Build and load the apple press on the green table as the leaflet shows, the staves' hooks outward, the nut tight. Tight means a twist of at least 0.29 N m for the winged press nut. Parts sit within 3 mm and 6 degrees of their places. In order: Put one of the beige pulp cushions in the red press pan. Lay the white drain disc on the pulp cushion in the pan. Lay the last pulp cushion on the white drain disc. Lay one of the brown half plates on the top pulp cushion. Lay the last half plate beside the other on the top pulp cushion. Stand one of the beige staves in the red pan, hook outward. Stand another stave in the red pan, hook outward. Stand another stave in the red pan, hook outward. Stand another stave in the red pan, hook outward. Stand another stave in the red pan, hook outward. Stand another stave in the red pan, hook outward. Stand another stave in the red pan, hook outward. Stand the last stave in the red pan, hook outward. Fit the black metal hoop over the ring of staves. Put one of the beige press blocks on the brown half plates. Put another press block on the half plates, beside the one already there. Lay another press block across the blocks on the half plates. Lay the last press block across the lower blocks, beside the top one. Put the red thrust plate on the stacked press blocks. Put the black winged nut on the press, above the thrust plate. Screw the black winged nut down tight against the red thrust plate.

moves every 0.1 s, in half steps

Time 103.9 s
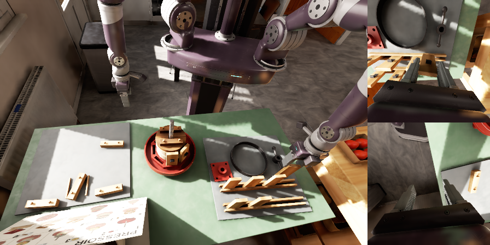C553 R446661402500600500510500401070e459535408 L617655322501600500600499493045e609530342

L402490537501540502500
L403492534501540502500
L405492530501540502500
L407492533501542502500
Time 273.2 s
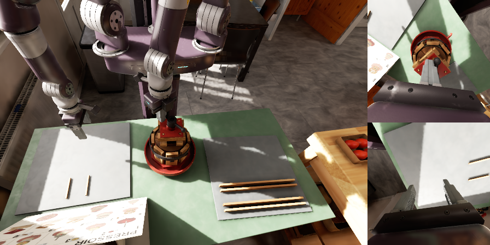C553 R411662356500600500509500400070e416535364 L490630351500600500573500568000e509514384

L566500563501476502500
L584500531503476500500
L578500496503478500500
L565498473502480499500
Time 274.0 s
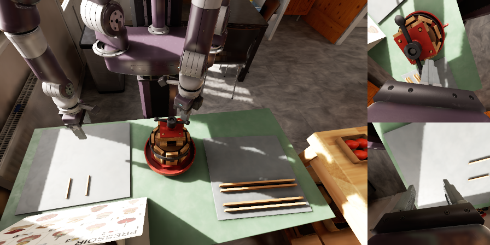C553 R411662356500600500509500400070e415535364 L511628351499600500552500585000e521510384

L503470500
L493476498500502500540
L471486492500502500536
L452498486
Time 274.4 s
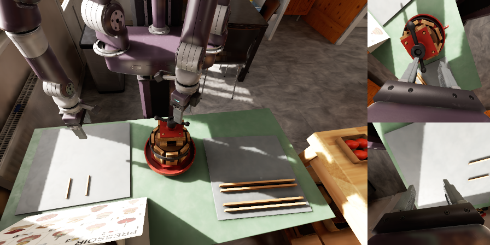C553 R411661356500600500509500400070e416535364 L507624350500600500553501585050e521508387

L455500487
L466498491
L479498496
L492500499
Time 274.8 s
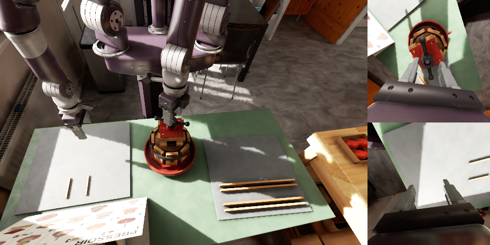C553 R411662356500600500509500400070e416535364 L500624348500600500553500585050e516510385

L498500501
hold
hold
hold
L501514502
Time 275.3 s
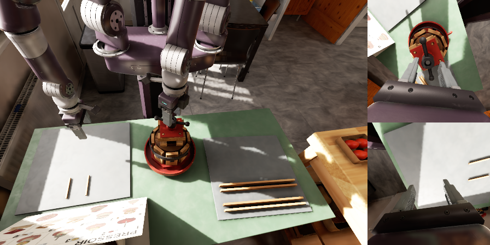C553 R411662356500600500509500400070e416535364 L500624348499600500553500585050e516510385

L500528500502502499500
L500528500
L501522502500502500460
L501512502498500501460
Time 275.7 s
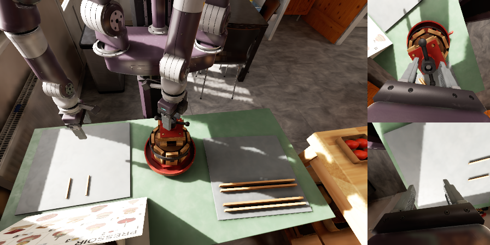C553 R411662356500600500509500400070e416535364 L500630347500600501554499584045e514514381

L501502502498500501460
L502500503500500500490
L501498502500504500490
L501498502500524500490
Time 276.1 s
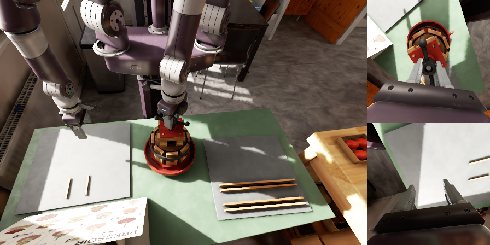C553 R411662356500600500509500400070e416535364 L500631347500600501555500584031e514514381

L501498502500546500500
L501498502500568500500
L501498502500584500500
L500498500500588500500
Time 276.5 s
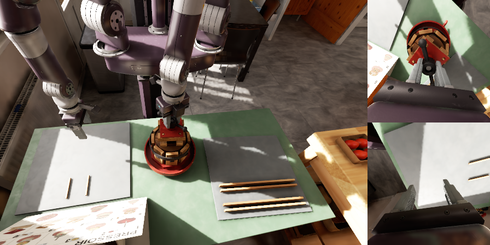C553 R411662356500600500509500400070e416535364 L500631347500600501588500547031e514514381

L500498500500590500500
L500498500500590500500
L500498500500588500500
L500498500500588500500
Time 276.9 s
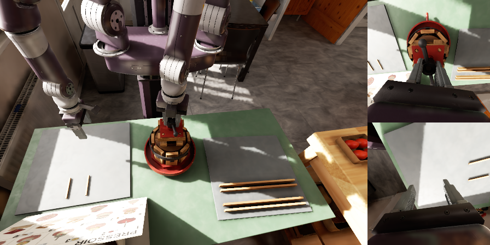C553 R411661356500600500509500400070e416535364 L500631347500600501599500488031e514514381

L500498500500590500500
L500498500500590500500
L500498500500588500500
L500498500500572500500
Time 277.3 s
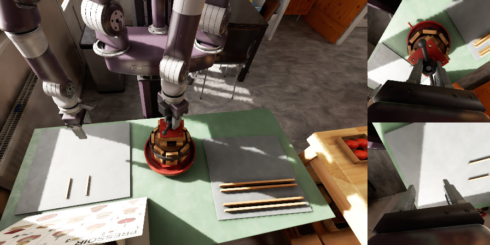C553 R411661356500600500509500400070e416535364 L500631347501600501569500427031e514514381

L500498500500552500500
L500498500500532500500
L501498502
hold
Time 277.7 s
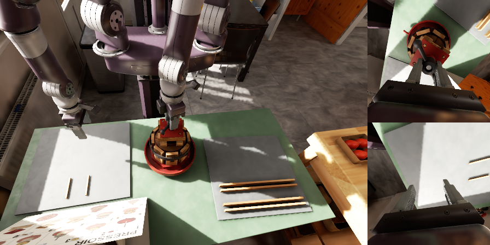C553 R411662356500600500509500400070e416535364 L499631347501600500543500410033e514514381

hold
L502500503498514501500
L503500500498526501500
L501500502500528500500
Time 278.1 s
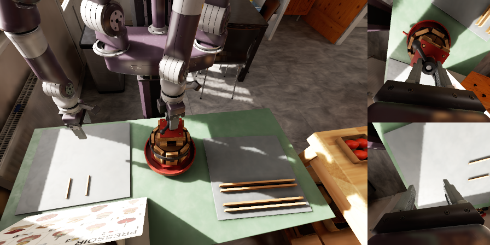C553 R411662356500600500509500400070e416535364 L499631347500600500536500407034e514514381

L501498502500526500500
L501498502500520500500
hold
hold
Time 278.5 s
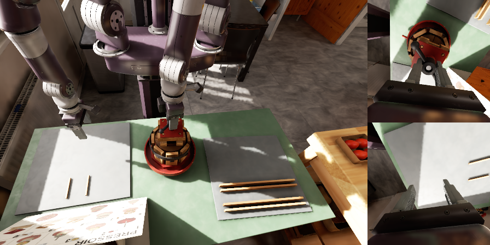C553 R411662356500600500509500400070e416535364 L500631347500600500526500404034e514514381

L501498502500506500518
hold
hold
hold
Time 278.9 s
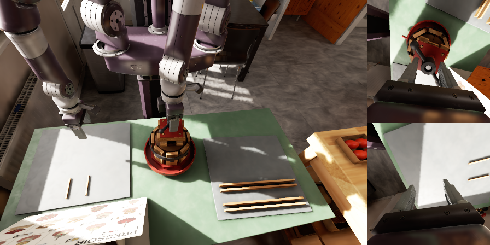C553 R411662356500600500509500400070e416535364 L499631347500600500524500403052e514514381

L501496502
L503480500
L507462502
L518446511
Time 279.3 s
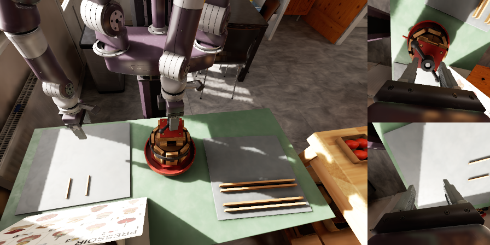C553 R411662356500600500509500400070e416535364 L500627347500600500524500403052e515512383

L536438521
L560452532
L579474541500500500540
L584486541502500499540
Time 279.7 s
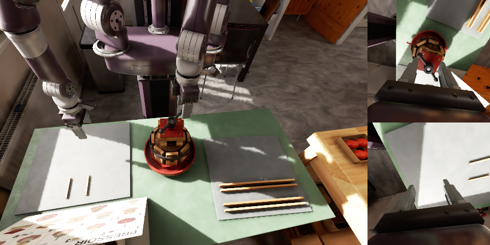C553 R411662356500600500509500400070e415535364 L512617352500600499524500403057e524504393

L580488539500500497537
L561490531
L542494526
L522498516
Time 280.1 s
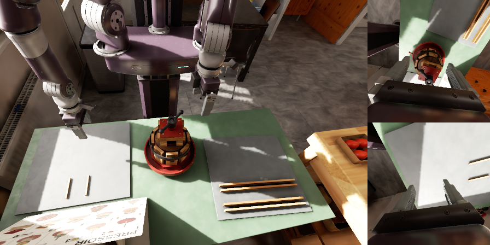C553 R411662356500600500509500400070e415535364 L525615359500600499523499403094e530501399

hold
hold
hold
hold
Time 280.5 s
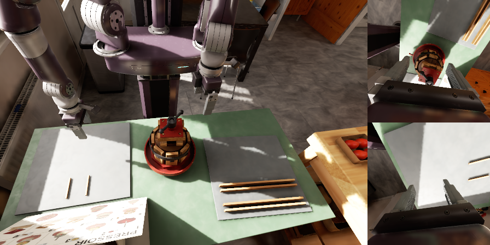C553 R411662356500600500509500400070e416535364 L526615360501600500523500403094e530500399

hold
hold
hold
hold
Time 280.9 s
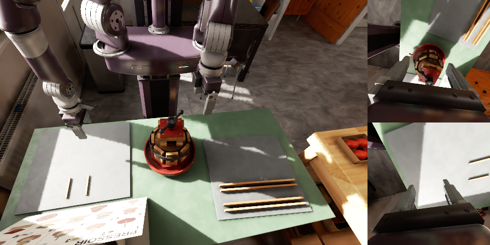C553 R411662356500600500509500400070e416535364 L526615360501600500523500403094e530500399

hold
hold
hold
hold
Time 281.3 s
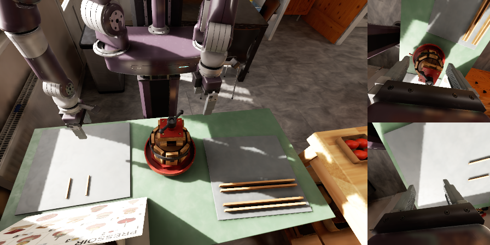C553 R411662356500600500509500400070e416535364 L526615360501600500523500403094e530500399

done
